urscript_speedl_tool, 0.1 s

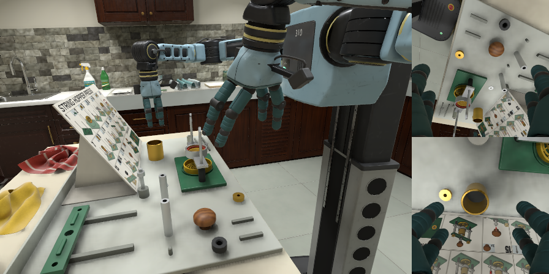R -188 214 799, 1 100 0, 30 0 -95, 82, tips 18 -49 131, 19 49 131, -19 49 131, -19 -49 131. L 63 127 404, -15 97 22, -83 0 -56, 112, tips 18 66 131, 19 -66 131, -19 -66 131, -19 66 131. Base. Camera 377, -1 34 94, 100 4 0

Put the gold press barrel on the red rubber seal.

speedl(in_tool([-0.025, -0.014, 0.030, -0.01, 0.01, 0.17]), a=5) # right
rq_move(61) # right
set_thumb([0.000, 0.000, 0.000]) # right
set_index([0.000, 0.000, 0.000]) # right
set_middle([0.000, 0.000, 0.000]) # right
set_ring([0.000, 0.000, 0.000]) # right
speedl(in_tool([0.000, 0.000, 0.000, 0.00, 0.00, 0.00]), a=5) # left
rq_move(0) # left
set_thumb([0.000, 0.000, 0.000]) # left
set_index([0.000, 0.000, 0.000]) # left
set_middle([0.000, 0.000, 0.000]) # left
set_ring([0.000, 0.000, 0.000]) # left
set_base([0.000, 0.000, 0.00])
